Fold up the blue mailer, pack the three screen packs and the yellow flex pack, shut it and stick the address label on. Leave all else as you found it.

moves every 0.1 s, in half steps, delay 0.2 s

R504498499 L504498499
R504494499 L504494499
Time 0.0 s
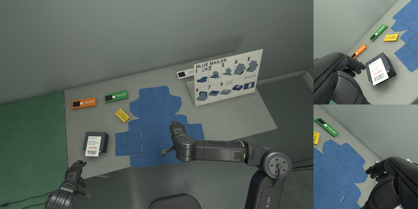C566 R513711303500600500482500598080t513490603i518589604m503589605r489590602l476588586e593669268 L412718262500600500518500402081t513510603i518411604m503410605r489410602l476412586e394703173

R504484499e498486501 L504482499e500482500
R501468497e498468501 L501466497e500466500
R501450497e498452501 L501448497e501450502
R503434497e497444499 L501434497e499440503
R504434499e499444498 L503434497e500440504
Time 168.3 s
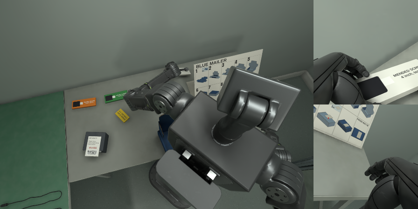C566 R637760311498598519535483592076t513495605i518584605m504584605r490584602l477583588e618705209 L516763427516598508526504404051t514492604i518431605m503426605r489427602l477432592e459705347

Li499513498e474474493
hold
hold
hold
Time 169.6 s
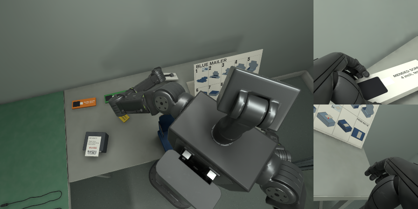C566 R637760311498598519535482592076t513495605i518584605m504584605r490584602l477583588e618705209 L498772419516598508526503403051t514493605i517432605m503427605r490428602l477433592e452703337

L492552497e523522497
L497534497t502480494i500513498m500510499r500504500l500503500
Lt502489497i500511498m500508500r499503500l500509500
Li500510498m499509500l500511500
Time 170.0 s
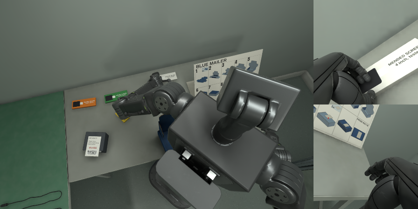C566 R637760311498598519535482592076t513495605i518584605m504584605r490584602l477583588e618705209 L495781418516598509526504403012t513466599i517444603m504438603r490433601l477433592e456706336

Lt501495499i500506499m499508500l500510499
L498520494495498498500t501495498i500506498m500507500l500507499
Lt501495498i500507498m500507500
Lt501494498m500506501r500502501l500503500
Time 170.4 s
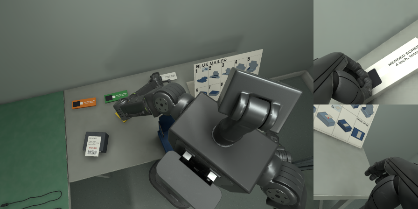C566 R638760311498598519535482592076t513495605i518584605m504584605r490584602l477583588e618705209 L496781419515598510525506403000t514459598i517452603m504444602r490434600l477445592e456706336

Li500508498m500504501
Lt501493497i500508497m500503501r499502502l500503500
Lt501493497i499509497m500504501l500503500
Lt501493497i499509497
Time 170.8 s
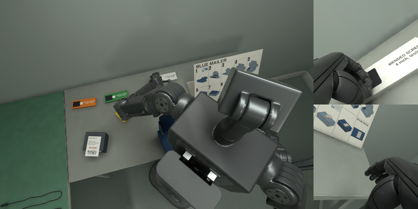C566 R638760311498598519535482592076t513495605i518584605m504584605r490584602l477583588e618705209 L495781418514598510526506404000t514458598i518452604m504450602r491434600l477449591e456707336

Lt501493497i499510497r499502501
Lt502492496i500511496m500503500l500502500
Lt502491496
Li500511496
Ll500501500
Li499511496m500503501l500501500
Lt502490495
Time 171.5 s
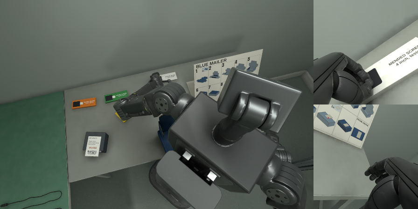C566 R638760311498598519535482592076t513495605i518584605m504584605r490584602l477583588e618705209 L495781418515598510526506404000t513457599i518454604m504455602r491434601l477454591e456707336

Lm500503500l500501500
Li499511495
Ll500501500
Li499512495
hold
hold
hold
Lt502489495
hold
Lm500503500l500501500
Lt502489494
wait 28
L496496495497500499500
L497474499500500500500t501501501i498502500m500494503r499498502l498493502
